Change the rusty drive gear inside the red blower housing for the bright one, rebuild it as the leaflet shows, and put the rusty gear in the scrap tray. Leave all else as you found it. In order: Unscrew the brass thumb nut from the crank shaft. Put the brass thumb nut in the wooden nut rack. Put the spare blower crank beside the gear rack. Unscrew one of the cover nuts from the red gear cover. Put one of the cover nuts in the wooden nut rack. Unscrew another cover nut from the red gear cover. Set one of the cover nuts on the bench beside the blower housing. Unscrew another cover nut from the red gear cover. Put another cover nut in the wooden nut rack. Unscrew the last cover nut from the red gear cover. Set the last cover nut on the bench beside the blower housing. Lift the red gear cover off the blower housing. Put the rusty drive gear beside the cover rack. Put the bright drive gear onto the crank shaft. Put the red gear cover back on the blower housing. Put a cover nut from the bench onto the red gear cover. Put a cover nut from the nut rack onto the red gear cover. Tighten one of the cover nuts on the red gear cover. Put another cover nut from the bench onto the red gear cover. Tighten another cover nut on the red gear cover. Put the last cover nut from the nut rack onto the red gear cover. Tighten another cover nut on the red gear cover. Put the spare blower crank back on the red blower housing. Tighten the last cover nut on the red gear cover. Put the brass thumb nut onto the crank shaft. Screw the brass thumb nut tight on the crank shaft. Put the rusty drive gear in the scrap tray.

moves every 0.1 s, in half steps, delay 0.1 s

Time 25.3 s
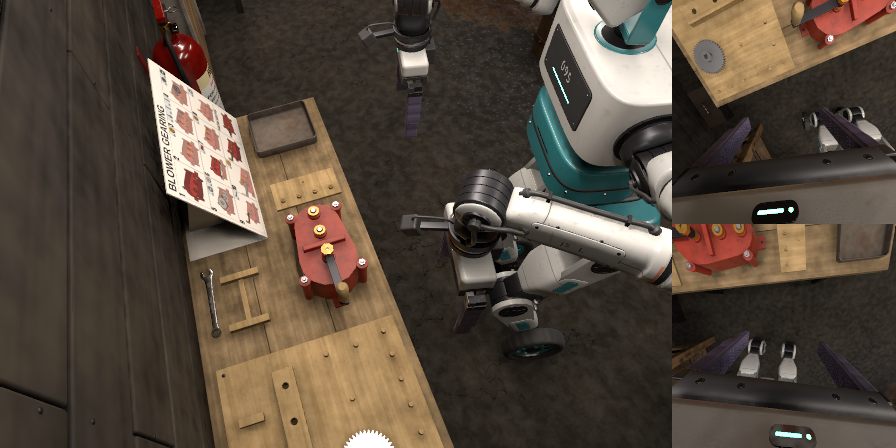C558 R523695440500600500494500600128e542655507 L536696335500600500494500600128e606632308

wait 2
L502500496
L506500492
L510500488
L511498484500498502500e518500495
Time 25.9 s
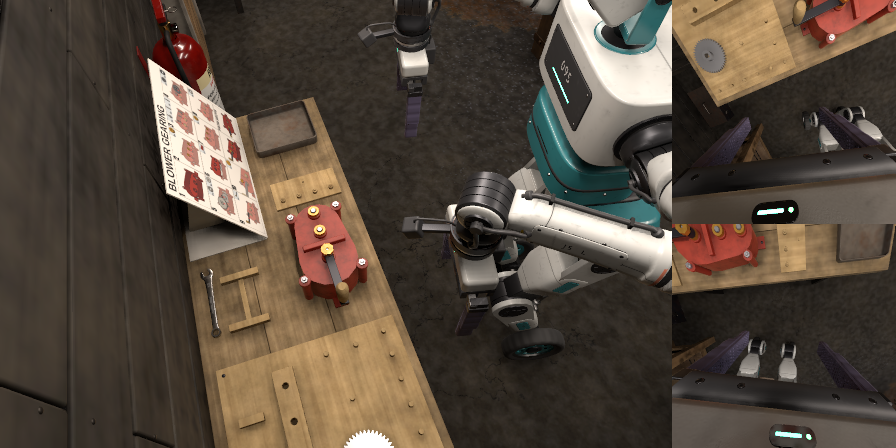C558 R523695440500600500494500600128e542655507 L536696333500600500494500600128e606633308

L513498480e524500495
L519500475e526506491
L523502473502498500500e530510489
L523504473502498502500e534512489
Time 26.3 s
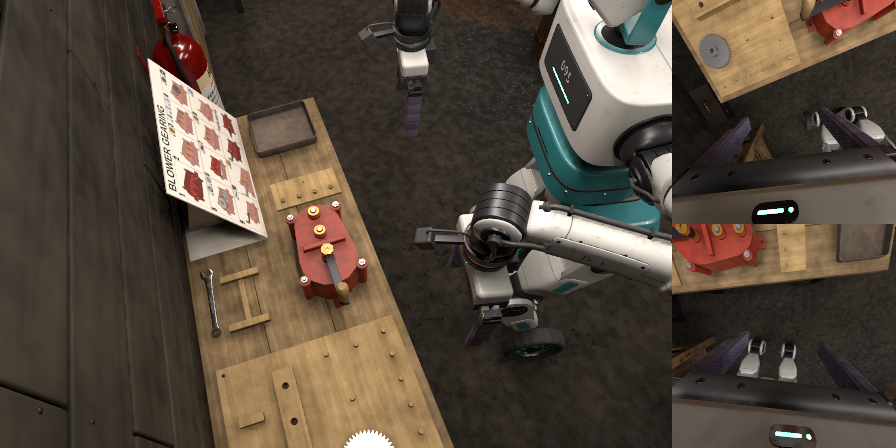C558 R523695440500600500494500600128e542655507 L540696329499600500493500600128e611634306

L525508473502500502500e534516489
L529510475504502500500e536518487
L529512477506502500500e536522487
L529516481506502502500e536528487
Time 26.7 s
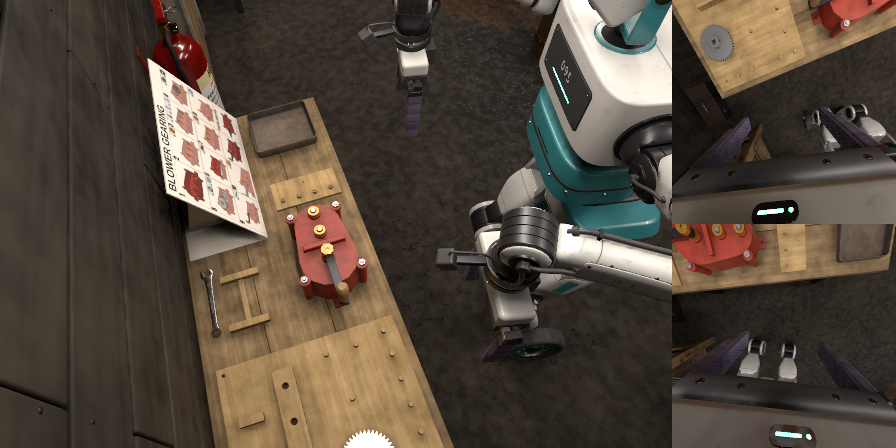C558 R523695440500600500494500600128e542655507 L546697323497600504493496600128e619638303

L530522487506504502500e534532487
L528524495508508500500e528536487
L524526501510510500500e524540487
L520530507510512502500e520542489
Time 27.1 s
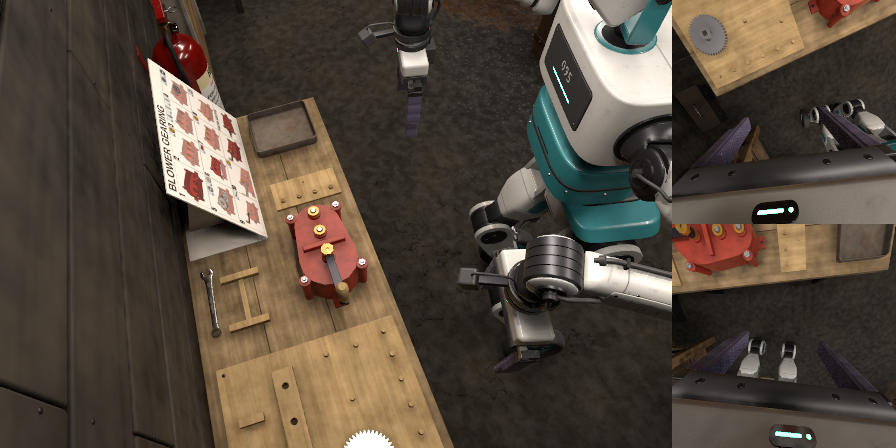C558 R523695440500600500494500600128e542655507 L552702321496599510498490599128e626645300

L517530515510516502500e512544490
L513530526510520502500e504546490
L509532532510522502500e500550490
L505530538510524504500e492550492
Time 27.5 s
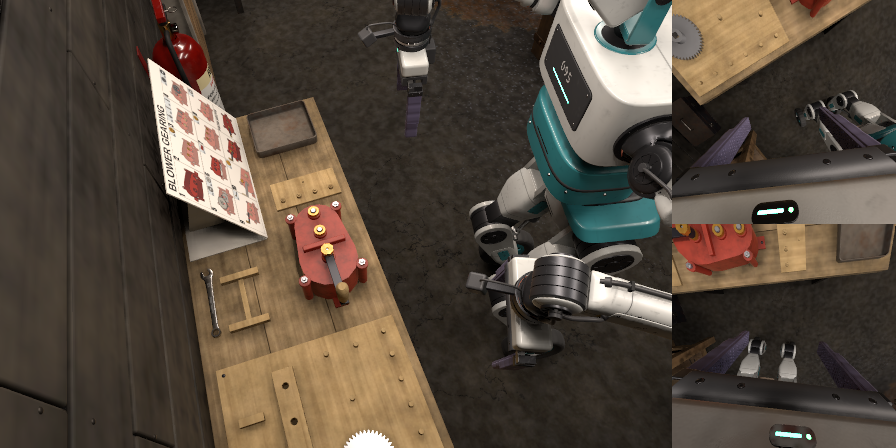C558 R523695440500600500494500600128e542655507 L555709325496598519511482598128e630655297

L502526544510526504500e484550493
L498522550508530504500e476544493
L494520552506532504500e468540497
L494516554504534506500e464536499
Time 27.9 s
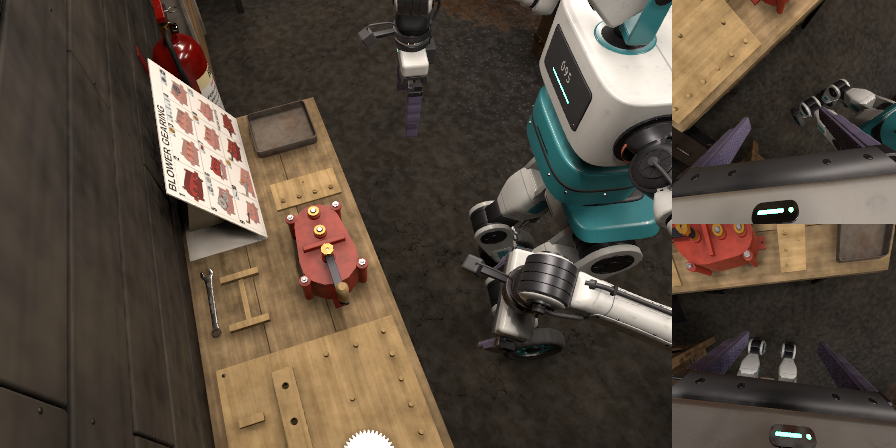C558 R523695440500600500494500600128e542655507 L555714335498597526532476592128e627666296

Re502500500 L494512554502536506500e462528501
L492508552500536506500e458520500
Re500500498 L492504554498538506500e452512504
L494502548496536506500e454506504
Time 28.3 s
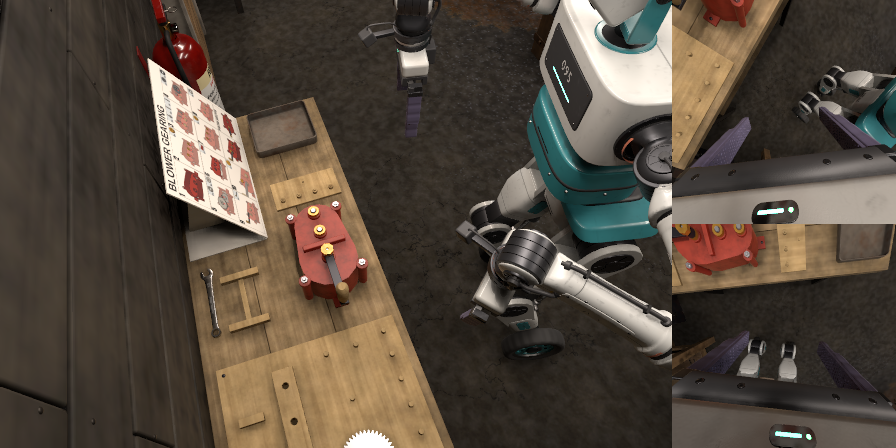C558 R523695440500600500494500600128e542655507 L553717347502596527557477579128e618672296

L496498542494534506500e458500504
L495498538492532506500e458496506
Re500500500 L495496532490532506500e460490507
L497496526490530506500e462486507
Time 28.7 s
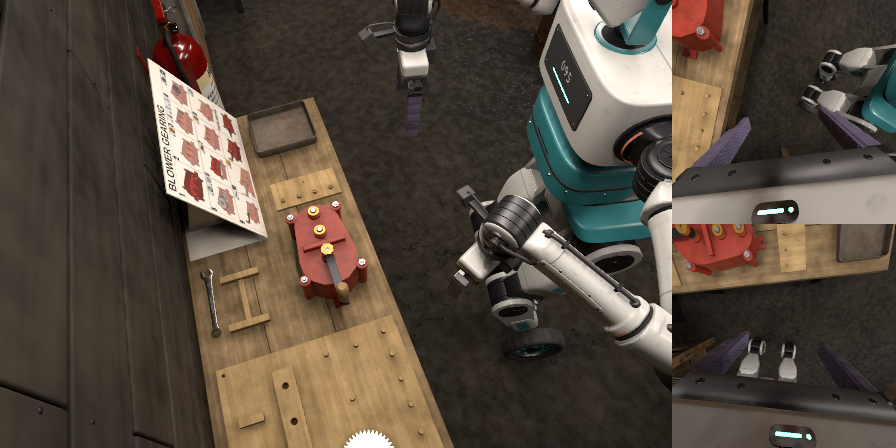C558 R523695440500600500494500600128e542655507 L552717356503598521576484563128e608672297

Re500500500 L499496522488528506500e468482509
L501496518488526504500e470482509
L501494514488522504500e474480509
L498494510490520504500e478480509
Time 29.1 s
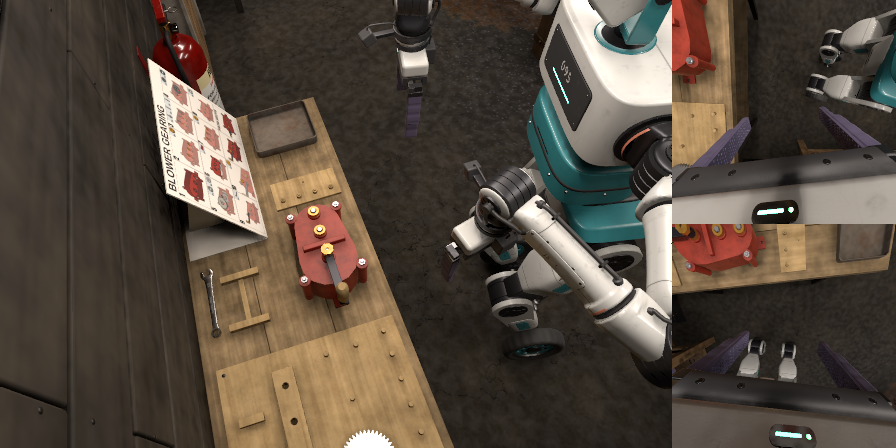C558 R523695440500600500494500600128e542655507 L552716360502599511588493546128e600669299

L498496506490518502500e482478507
L500496504490514502500
L500496504492512502500
L500496502494510502500e492488504
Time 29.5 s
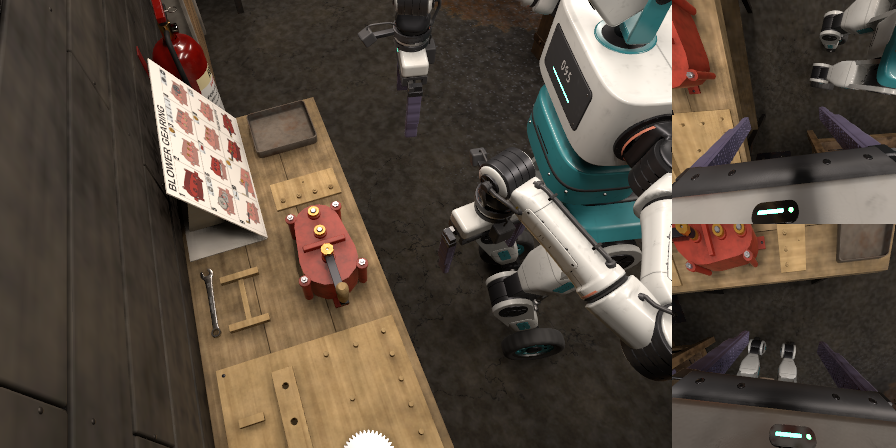C558 R523695440500600500494500600128e542655507 L552715362501600503594498535128e596665301

L500498500496506502500
L500498500
L500500500498502500500
hold
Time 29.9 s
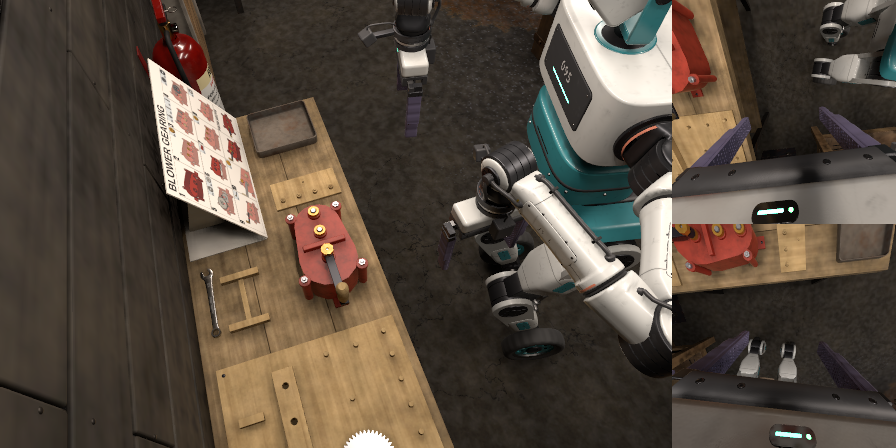C558 R523695440500600500494500600128e542655507 L552714362500600500595500532128e595663302

hold
hold
R500494500 L500494500e502488500
R500480500e500480500 L500480500e502476500
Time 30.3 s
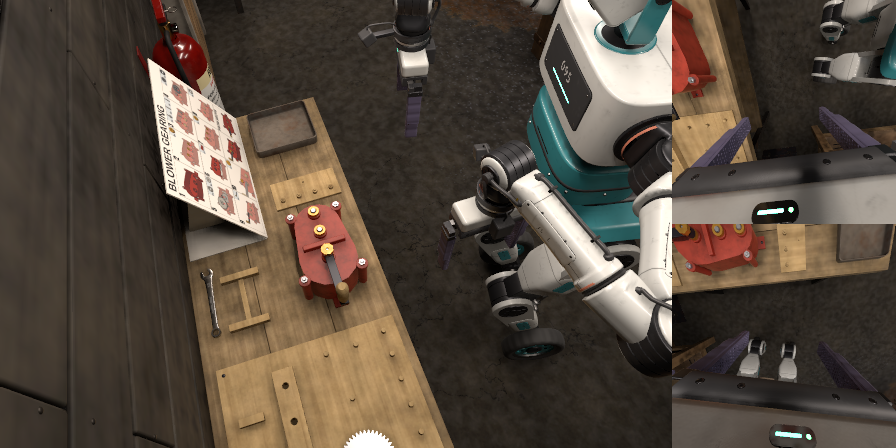C558 R523695440500600500494500600128e542655507 L552714362500600500595500531128e594663302

R500464500e500466500 L500464500e500464500
R500454500e500456500 L500454500e500456500
R500454500e500454500 L500454500e500454500
R500462500e500460500 L500462500e500458500
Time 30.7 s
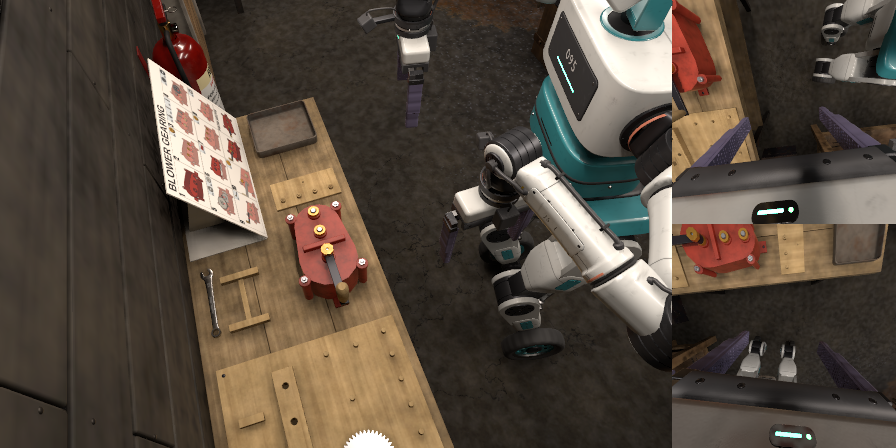C558 R523687440500600500494500600128e542648507 L552706362500600500595500531128e594655302

R500478500e500474500 L500476500e500472500
hold
hold
R500498500
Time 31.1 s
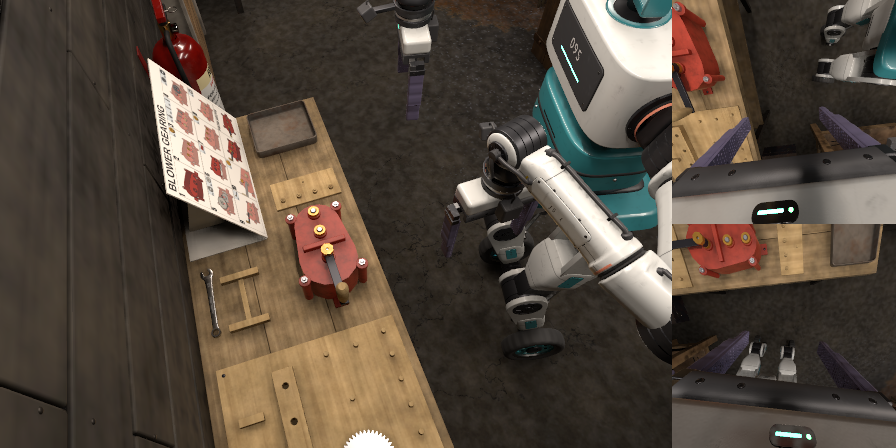C558 R523683440500600500494500600128e542642507 L552702362500600500595500531128e594649302

hold
hold
B500500504
B500500517
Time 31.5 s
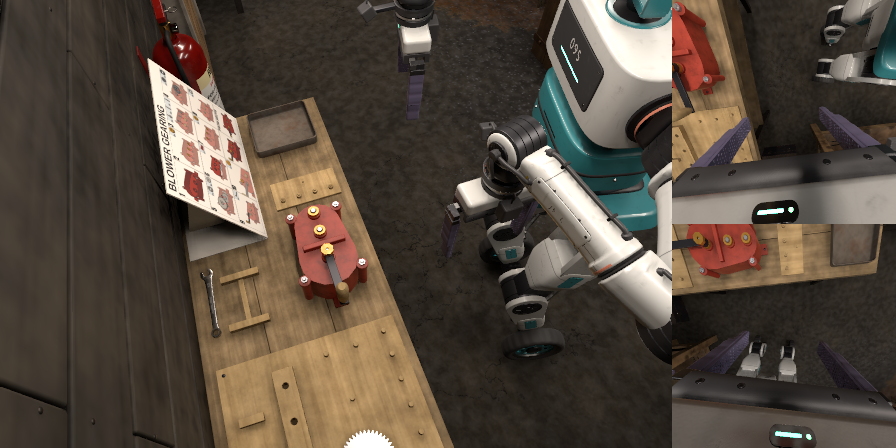C558 R523682440500600500494500600128e542642507 L552701362500600500595500531128e595649302

B500500535
R500500496 B500500549
L502500498 B500500556
L502500498 B500500554
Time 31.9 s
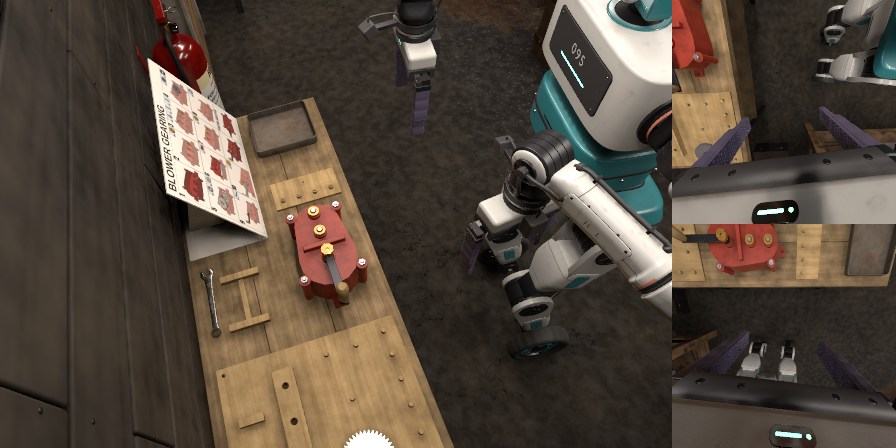C558 R523682427500600500483500599128e536642498 L561701353500600500591500542128e607649299

B500500544
B500500527
R500500502 L498500502 B502500509
R499500504 L497500504 B510500500
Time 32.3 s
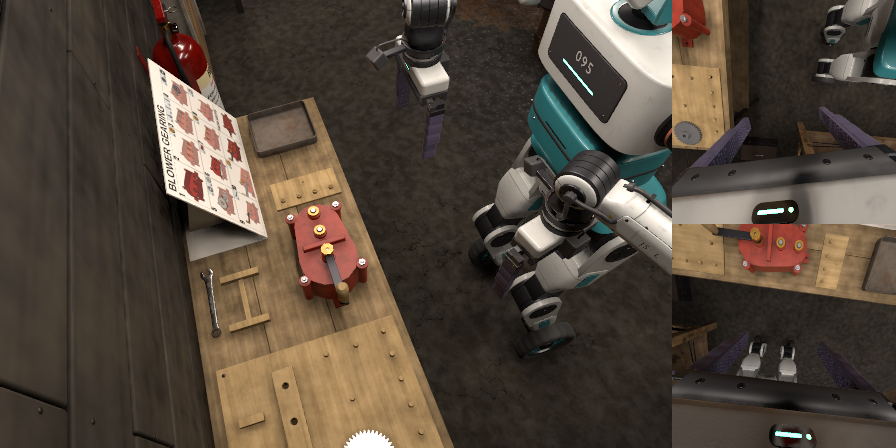C558 R525682414500600500472500596128e528642484 L571701345500600500586500552128e626650297

B522500498
B535500499
B545500500
B554500500
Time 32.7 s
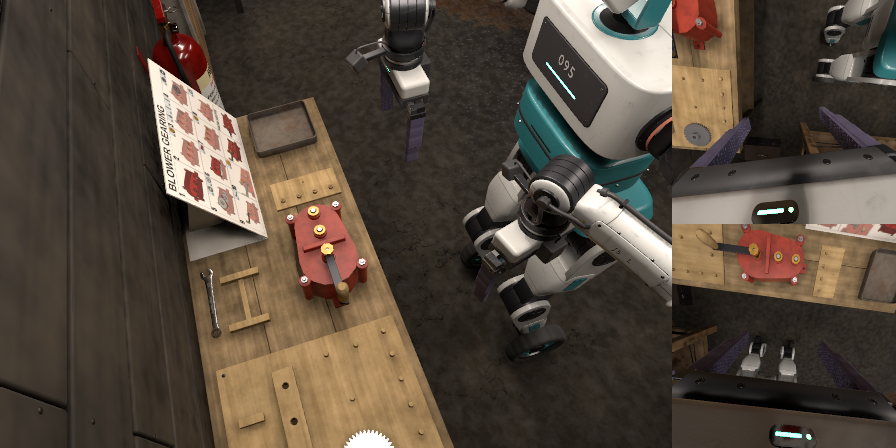C558 R514682412500600500472500596128e520642483 L560701343500600500586501551128e617649294

L498500500 B559500500
B562500499
B562500499
B559500500
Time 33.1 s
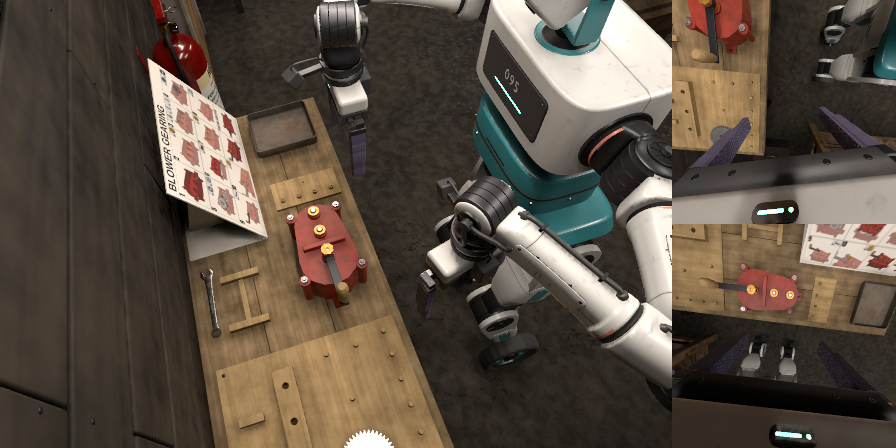C558 R488682405500600500472500596128e496642476 L534701335500600500586500551128e592649287

B553500500
B545500499
B535500499
B523500500
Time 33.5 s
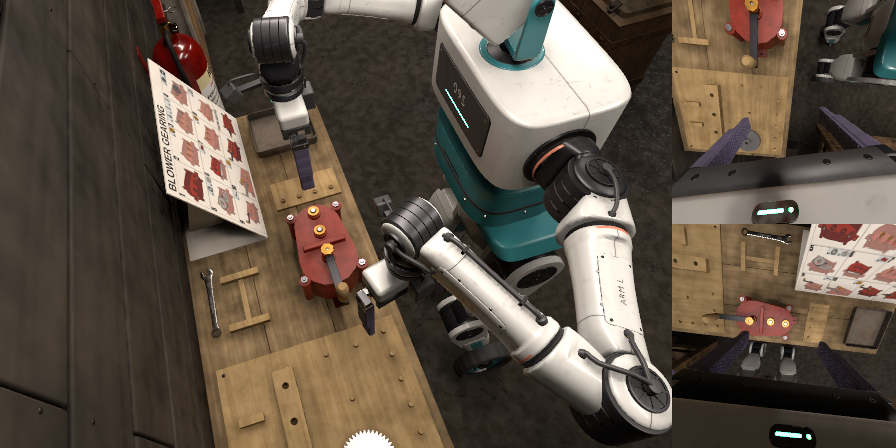C558 R467683399500600500472500596128e473642469 L512702329500600500586500551128e569649281

B510500500
hold
hold
hold
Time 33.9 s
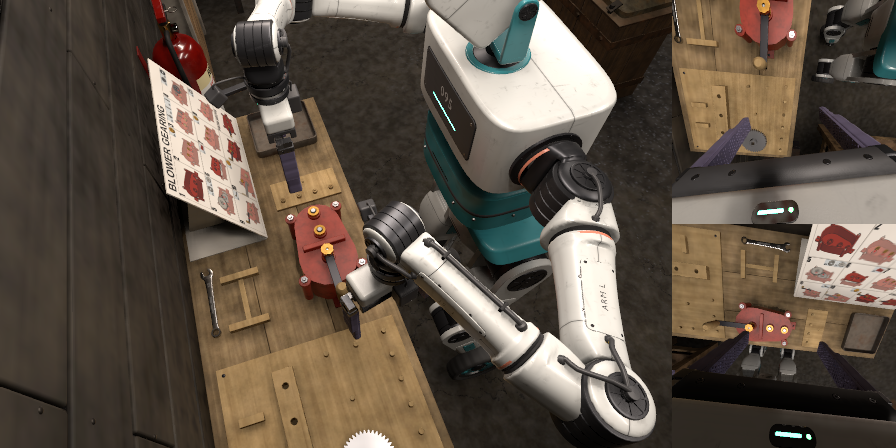C558 R463682398500600500472500596128e467642467 L509701328500600500586500551128e563649279

hold
hold
hold
R512518482500500500460e503488494 L488504508514498511460
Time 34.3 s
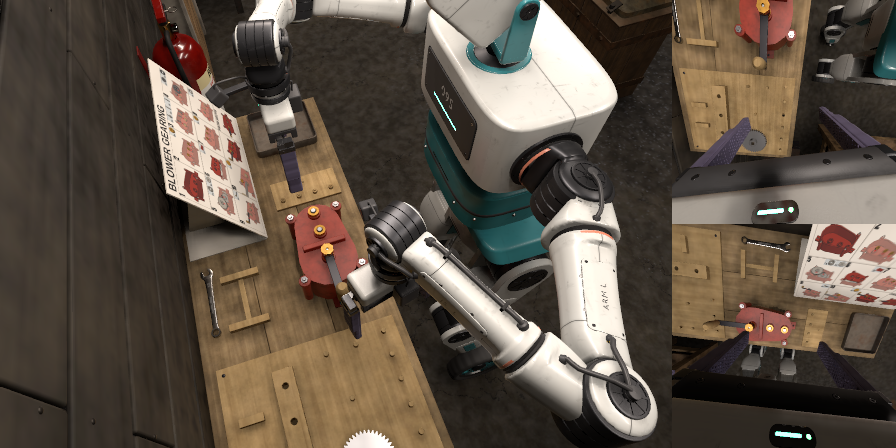C558 R463682398500600500472500596128e467642468 L509701328500600500586500551128e563649279

R522538461500500500460e506480481 L477508516528496522460
R535556443500500500460e506486467 L475510516534496525460
R541568434 L472508517534496525500
R542576429 L472508519534496525460
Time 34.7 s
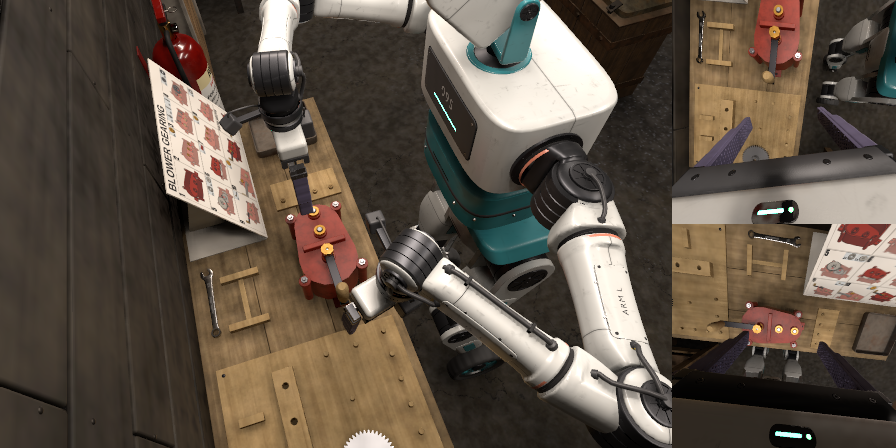C558 R469692388500600500473499596124e468639463 L504703331485597519584502554111e573653278

R540576428498500500460 L474508520534496523460
R536572440498500500460 L474506518534496523473
R527566456500500500467 L474504518534496525500
R515556476 L472506517536496525500
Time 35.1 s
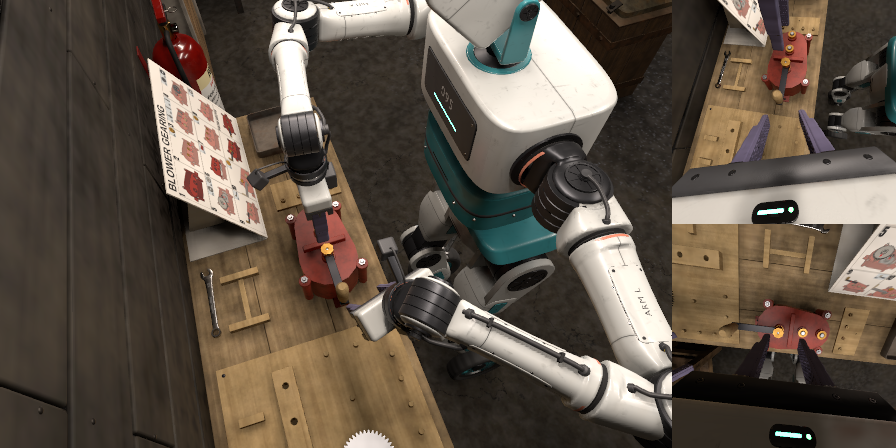C558 R477708374500600501473500596042e469646450 L498705335469585543583502556055e586657278

R503544493 L472506519536498523500
R500524500 L472512521534498523500
L469518523532496522500
L469530523527496517500
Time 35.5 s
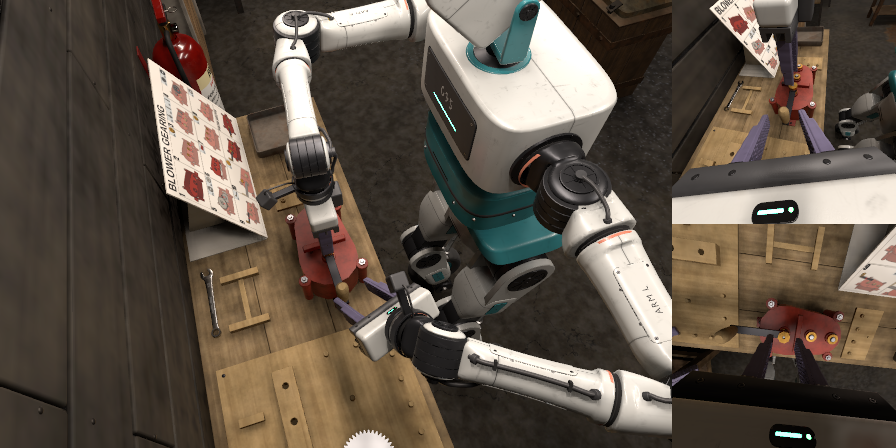C558 R478716372500600501473500596040e470651447 L492707340455564562581501558055e595658280

L471542527518498512500
L476548528509500506500
L481548527
L486542522
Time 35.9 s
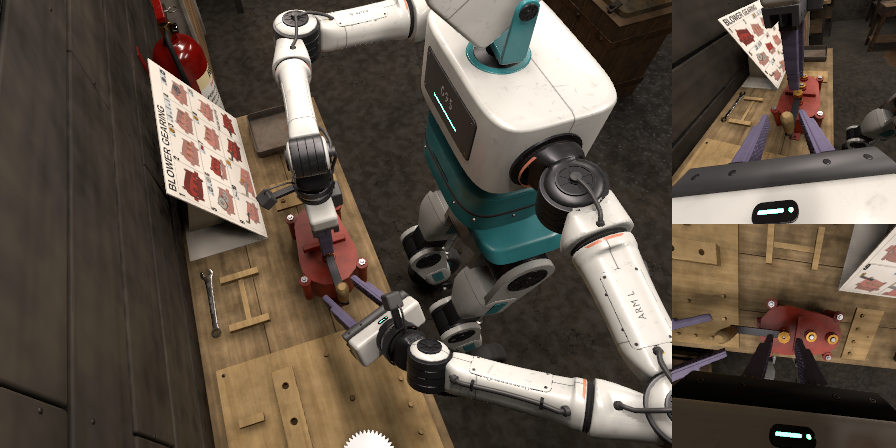C558 R478716372500600500473500596040e469651447 L486716346450553568580500559055e590660279

L489534516
L492518509
L497506504
hold
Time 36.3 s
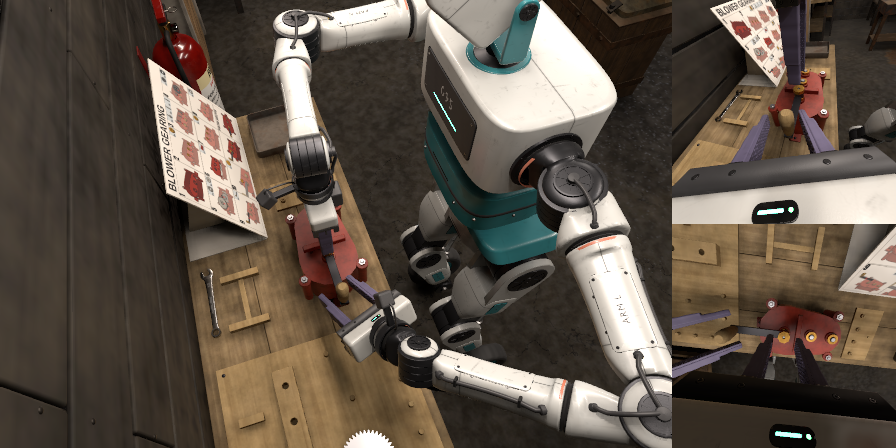C558 R478716372500600500473500596040e469651447 L483722349450553568580500559055e584662278

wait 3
L500500500500500500460
L500500500500500500460
L500500500500500500460
hold
L500500500500500500462
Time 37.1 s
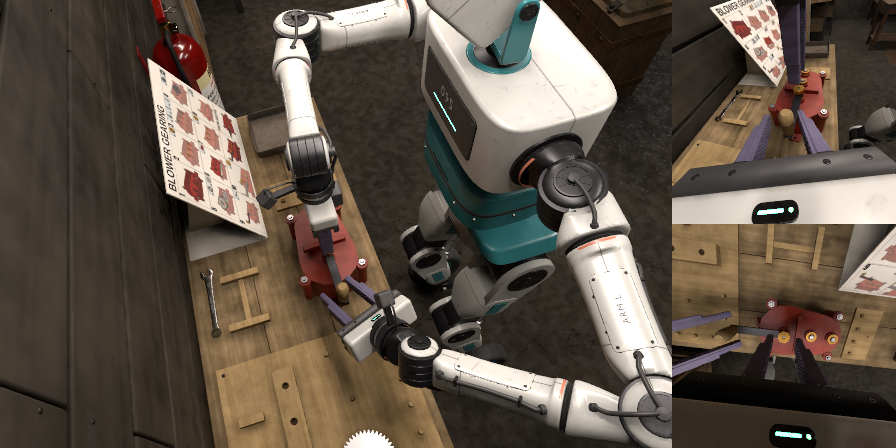C558 R478716372500600500473500596040e469651447 L484722349450553568580500559038e584662278

hold
R500502500500524500500
R500506500500570500500
R500506500500602500500
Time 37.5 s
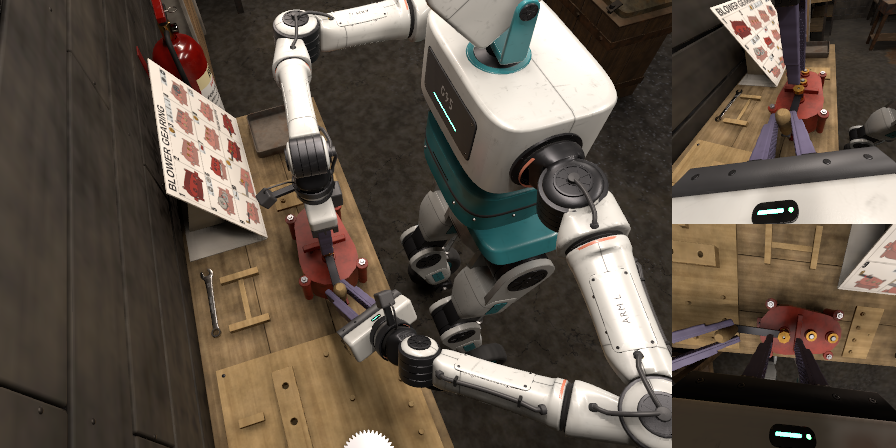C558 R478716372500600500480500598040e469651447 L484722349450553568580500559023e584662278

R500506500500612500500
R500508500500612502500
R500508500500612502500
R500506500498612500500
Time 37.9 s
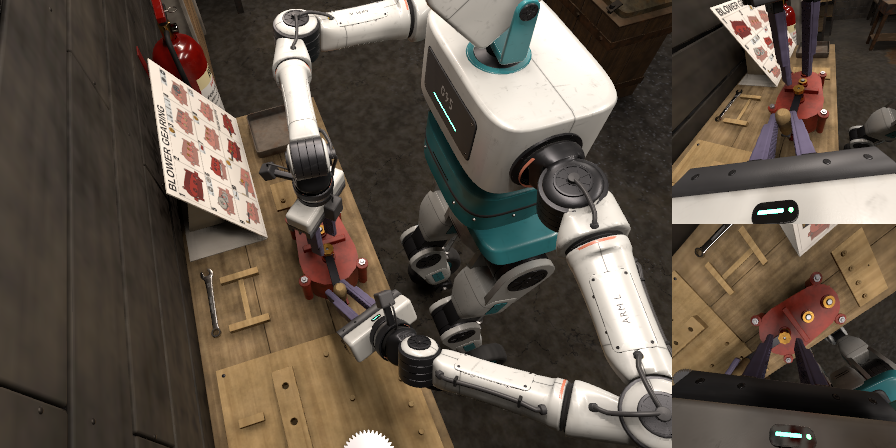C558 R478718373500600500557500582040e470651447 L484722349450553568580500559023e584662278

R500506500498612500500
R500508500500612500500
R500508498500612500500
R500508498500612500500
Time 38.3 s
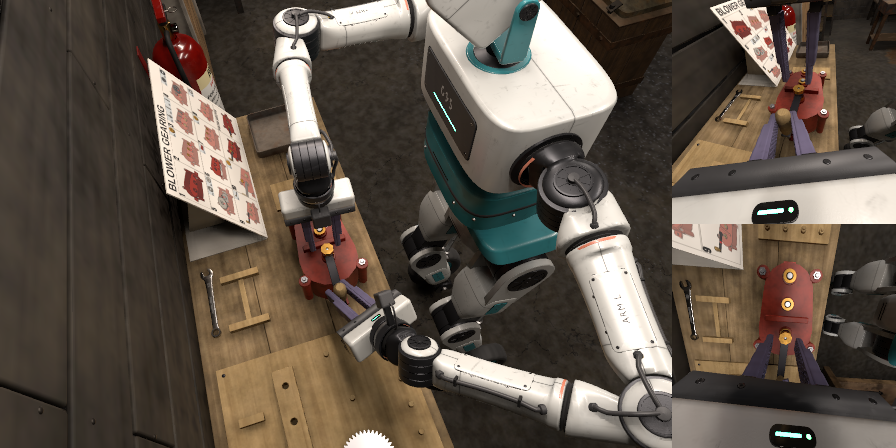C558 R478719373500600500599500512040e469650447 L484722349450553568580500559023e584662278

R500506500500612500500
R500506500500612500500
R500508500500614500500
R500508500500614500500
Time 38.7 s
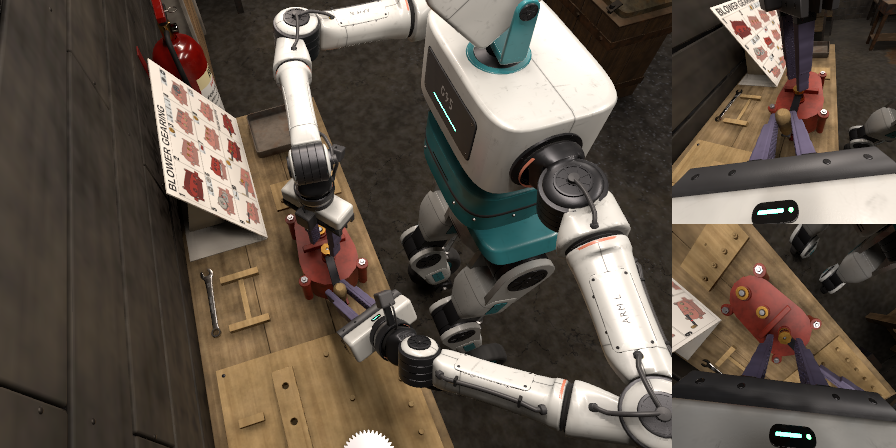C558 R478721372500600500574500433040e470650447 L484722349450553568580500559023e584662278

R500508500500612500500
R500508500500612500500e502486500
R500508500500612500500e502486500
R500508500500612500500e500496500
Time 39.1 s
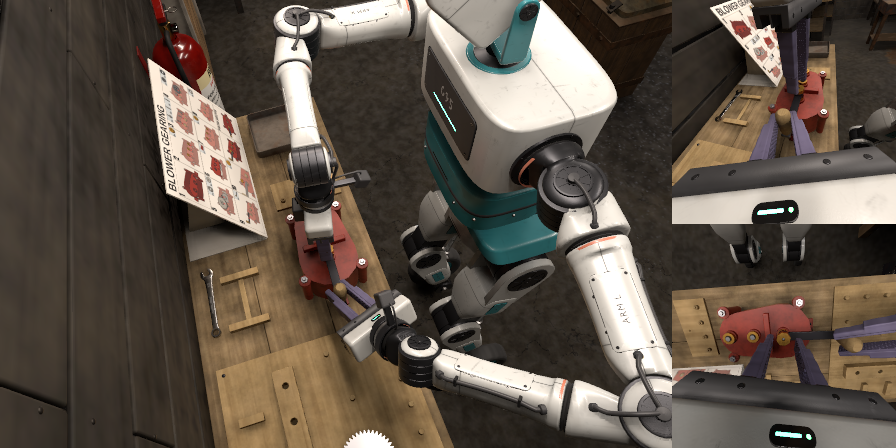C558 R478723372500600500498500400040e470648447 L484722349450553568580500559023e584662278

R500510500500612500500e500498498
R500514500500600500500
R500520500500580500500
R500518500500552500500
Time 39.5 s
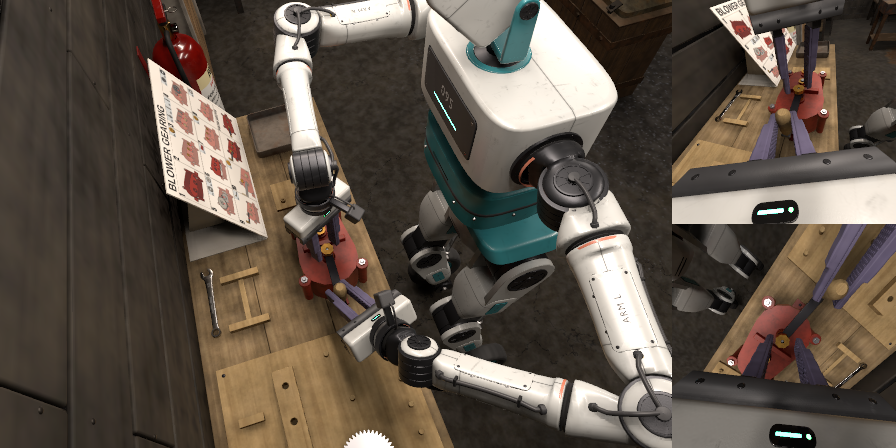C558 R478725372500600500426500433040e470647447 L484722349450553568580500559023e584662278

R500510500500522500500
hold
R500500500500500500500
hold
R500498500500500500460
hold
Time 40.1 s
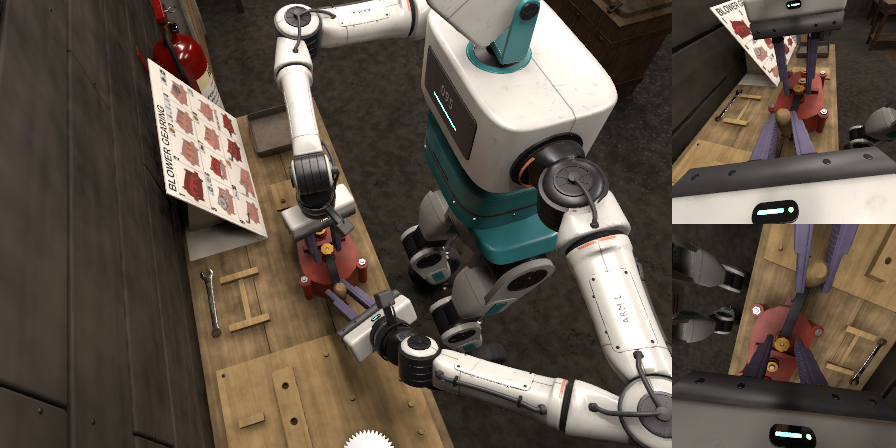C558 R478727372500600500412500452040e470648446 L484722349450553568580500559023e584662278

R500500500
hold
hold
hold
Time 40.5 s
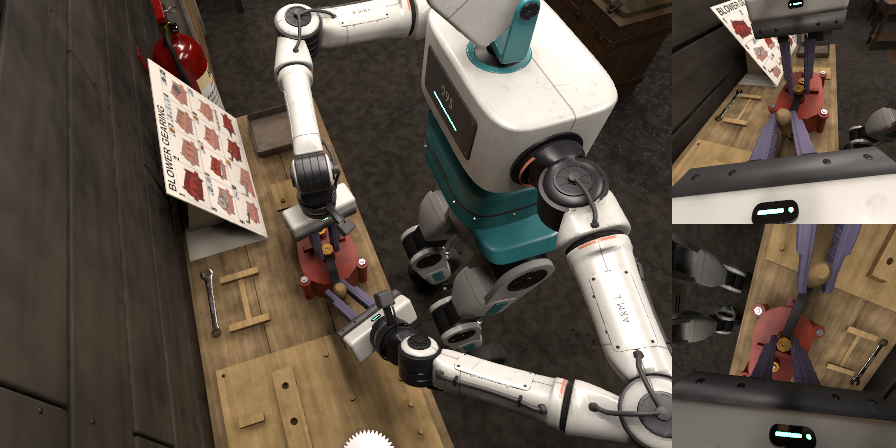C558 R479727373500600500412500452026e470648446 L484722349449553568580500560023e584662278

R496500499500474502500
R498500500500428502500
R498500502500394502500
R500500502500384502500
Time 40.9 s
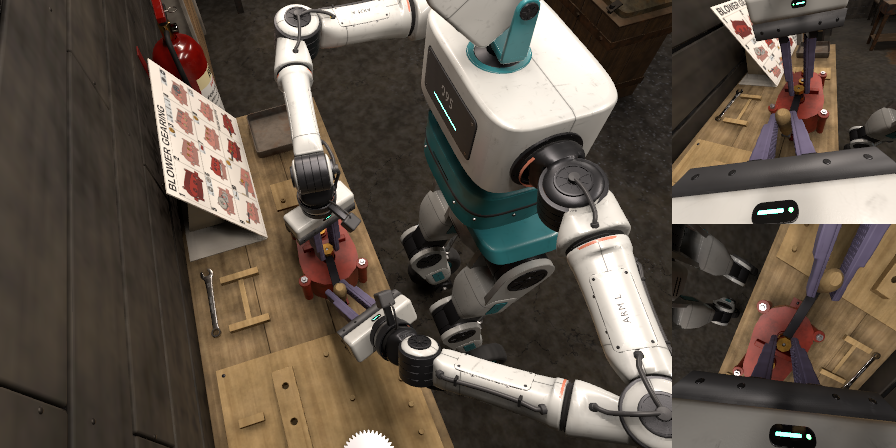C558 R479727373500600500427500432026e470649446 L484722349449553568580500560023e584662278

R500500502500384502500
R500500502500384500500
R498500502500384500500
R500500500500382500500
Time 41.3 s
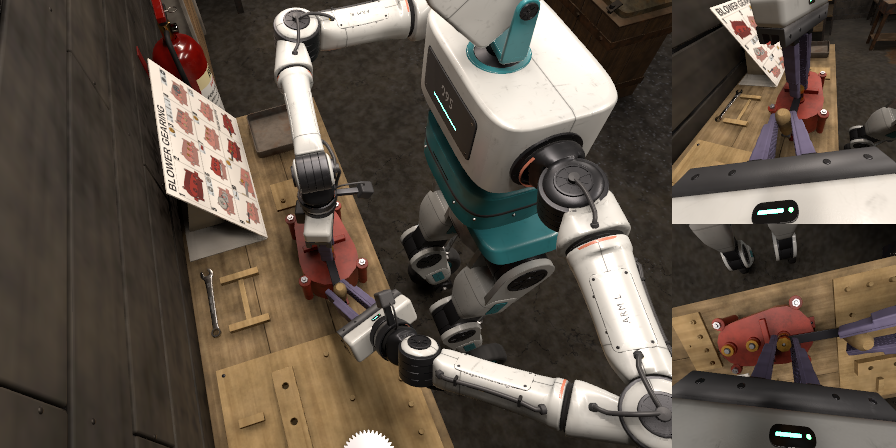C558 R479727373500600500506500400026e470651447 L484722349449553568580500560023e584662278

R500500500500382502500
R500498500500384502500
R500498500500384500500
R498498500500384500500
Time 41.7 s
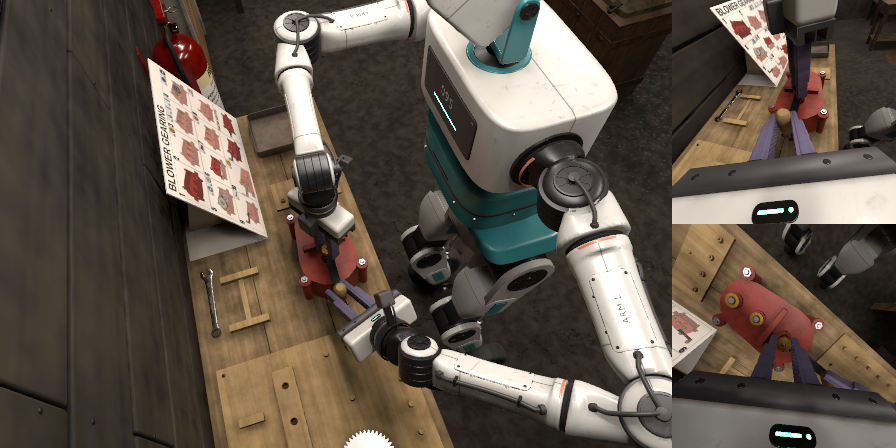C558 R479727373500600500581500441026e469652447 L484722349450553568580500559023e584662278

R500498500498384500500
R500498500498384500500
R500498500500384500500
R500498500500384500500
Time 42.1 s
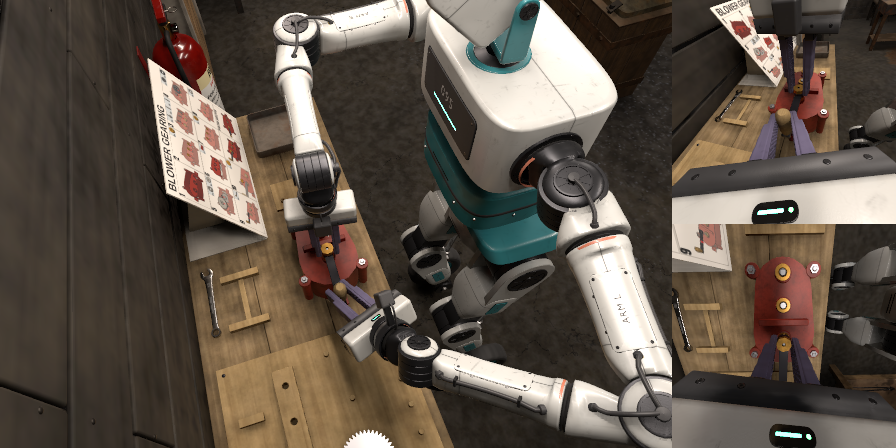C558 R479727373500600500597500525026e469653447 L484722349450553568580500559023e584662278

R500498500500384500500
R500498500500384500500
R500498500500382500500
R500498500500382500500
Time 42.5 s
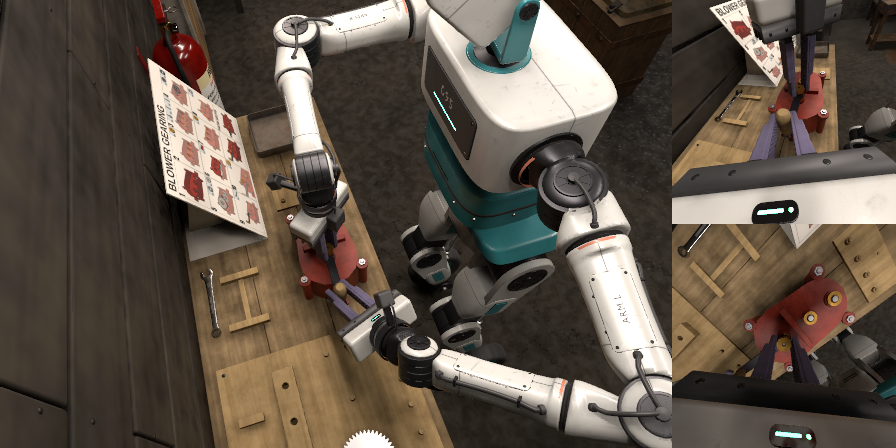C558 R479727373500600500543500590026e469654447 L484722349450553568580500559023e584662278

R500498500500384500500
R500498500500384500500
R502498500500384500500
R502498500500384500500
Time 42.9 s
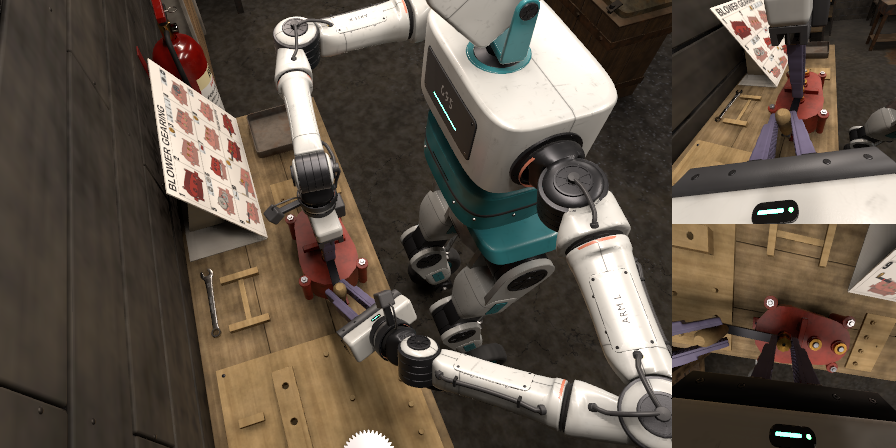C558 R478727373500600500457500590026e469655447 L484722349450553568580500559023e584662278

R500498500500384500500
R500498500500384500500
R500498500500410500500
R500498500500456500500
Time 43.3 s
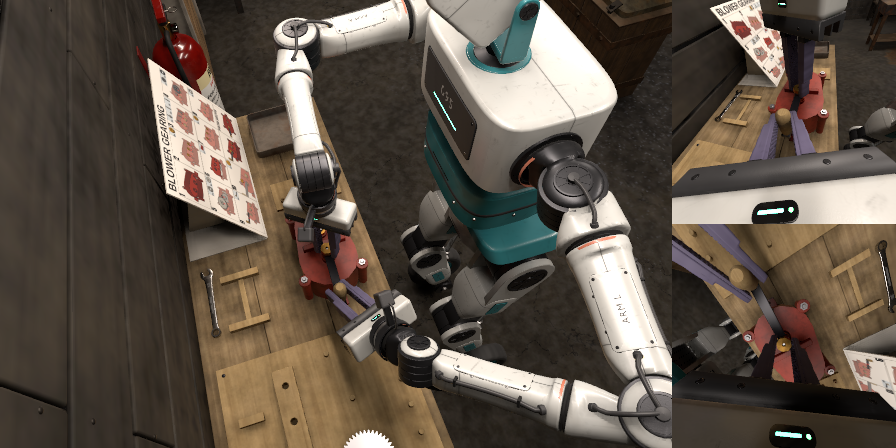C558 R479727373500600500403500524026e469656447 L484722349450553568580500559023e584662278

hold
hold
R502498500500500500515
R502498500500500500509
